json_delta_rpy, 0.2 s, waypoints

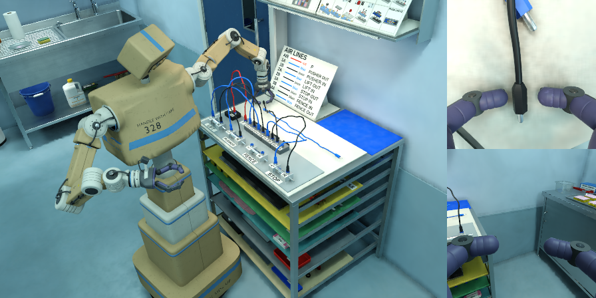R 481 -198 313, 64 76 -9, 77 -64 0, 40, tips 0 -29 131, 0 28 131. L 14 717 12, 4 -4 -100, -68 -73 0, 27, tips 0 23 130, 0 -20 130. Base. Camera 1387 -760 1157, -63 52 -58, 69 72 -10

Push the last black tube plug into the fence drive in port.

{"right": {"position": {"x": 0.2, "y": 0.3, "z": 0.0}, "index": {"index_x": 0.0, "index_y": 0.0, "index_z": -0.1}}, "left": {"position": {"x": -0.1, "y": 0.3, "z": -1.3}, "rotation": {"roll": 0.1, "pitch": -0.1, "yaw": -0.2}, "grip": 0.16, "thumb": {"thumb_x": 0.0, "thumb_y": -2.1, "thumb_z": -0.2}, "index": {"index_x": 0.0, "index_y": 2.8, "index_z": -0.8}}, "base": {"forward": 0.1, "left": 0.0, "turn_left": 0.0}}
